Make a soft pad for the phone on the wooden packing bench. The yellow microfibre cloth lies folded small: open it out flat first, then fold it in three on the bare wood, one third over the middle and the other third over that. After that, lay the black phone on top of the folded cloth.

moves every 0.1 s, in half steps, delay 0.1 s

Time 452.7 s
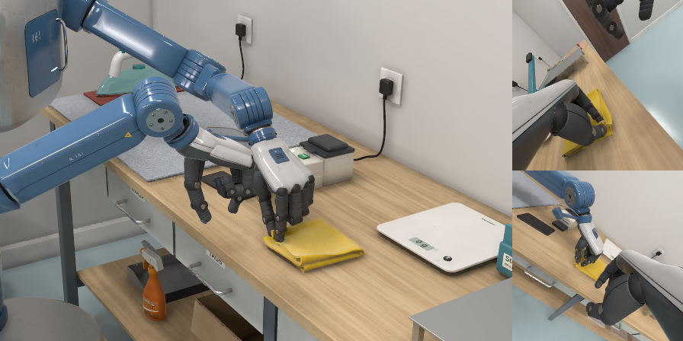C523 R485671615505600504583493555022t521536677i522597678m509562606r486557594l469556585e359658591 L514704655504600494445507583000t521448677i523421680m509438606r486443594l470444585e464657791

Lt500493499i501506498
Lt501492498i502511497m500500499r500500499l500500499
Lt502482493i504523492m500500496r500499496l500500497
Lt503472488i506534486m500501495r500500496l501500496
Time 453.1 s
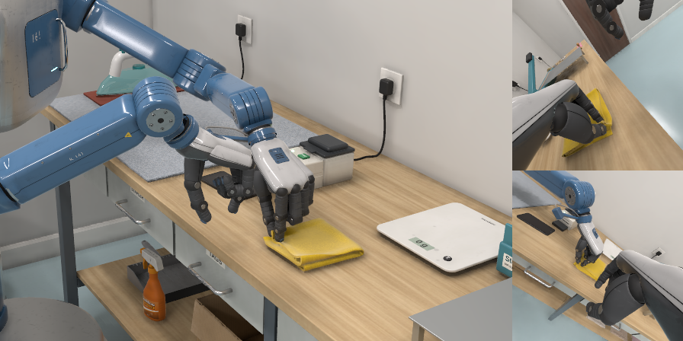C523 R485671615505600504583493555022t521536677i522597678m509562606r486557594l469556585e359658591 L514704655504600494445507583000t521446678i523423680m509438605r486443593l470444584e464657791

Lt503467487i506536485m500500495r500500496l501499496
Lm500500495r500500496l501499496
Li506533485m500500496r500500496l501499497
Li506533485m500500496r500499496l501499497
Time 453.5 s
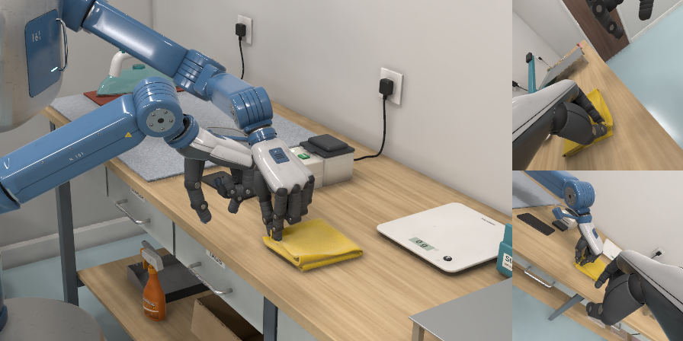C523 R485671615505600504583493555022t521536677i522597678m509562606r486557594l469556585e359658591 L514704655504600494445507583000t522448677i524427678m509439598r486443588l470443579e464657791

Lt503466487m500500496r500499496l500499497
Lm500500496r500499496l500499497
Lm500500496r500499496l500499497
Lm500499497l500499497
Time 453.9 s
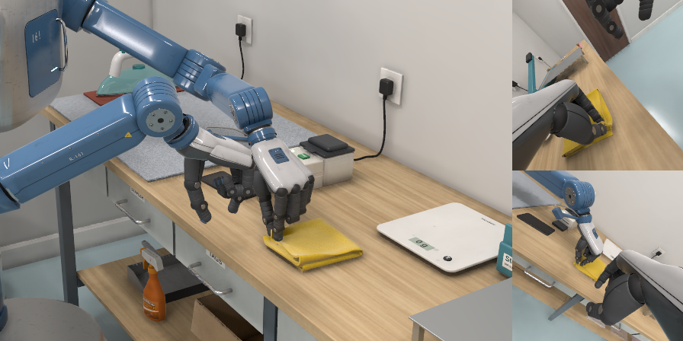C523 R485671615505600504583493555022t521536677i522597678m509562606r486557594l469556585e359658591 L514704655504600494445507583000t522447677i523426679m509439592r486442582l469442574e464657791

Lm500498498r499498498l500499498
Lm500498498
R500498504 L501490502r499498499
R501498506 L505476501
R504502511 L512458500
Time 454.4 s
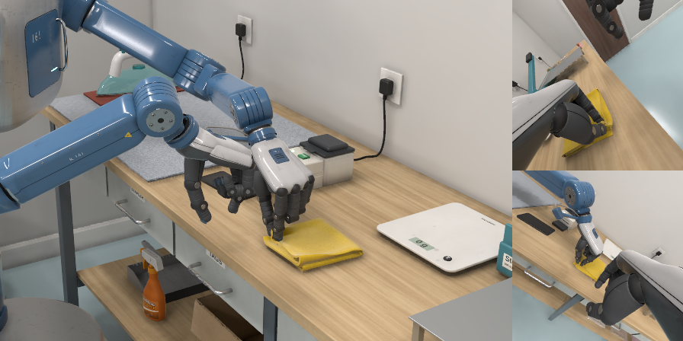C523 R485671615505600504583493555022t521536677i522597678m509562606r486557594l469556585e360658591 L514703655504600494445507583000t522447677i523426679m509436589r486440580l469441572e464656791

R506504515 L520442498
R511510523 L535432500496500498500
R517514529 L556430504491500493500
R525520539 L574438512487500489500
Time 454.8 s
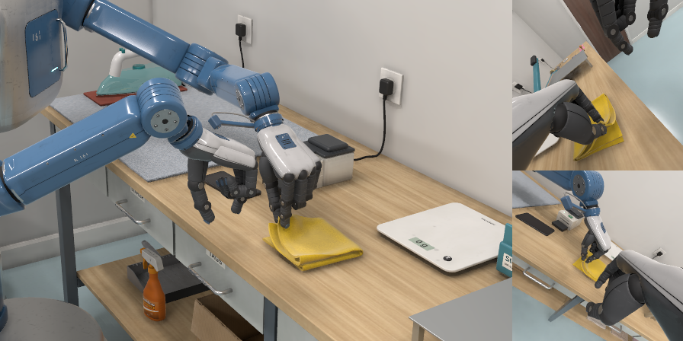C523 R487672618505600504583493555022t521536677i522597678m509562606r486557594l469556585e361659592 L518693654504600494445508583000t522447677i523426679m509436589r485439580l469441572e466651790

R529524546 L584444513482500490500
R533528552 L578460514482500490500
R537528555 L564476511483498491500
R538528557 L552490509485498490500
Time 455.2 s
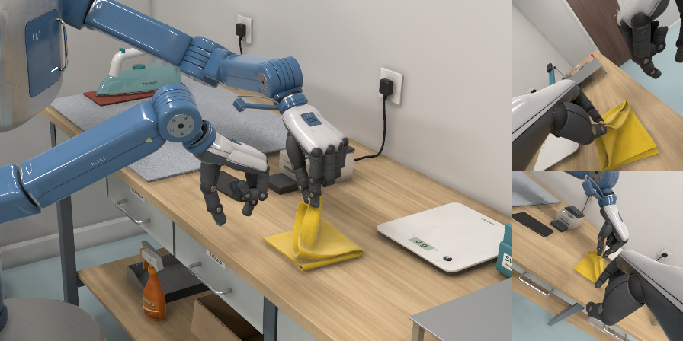C523 R493678626505600504583494555022t521536677i522597678m509562606r486557594l469556585e367663596 L535683656510598484446519582000t522447677i523426679m509436589r485439580l469441572e468647791

R538530557 L545498509485498490500
R538532557 L540502509487498489500
R538530557 L540506509488496491500e497508502
R539530558 L540508509486496492500
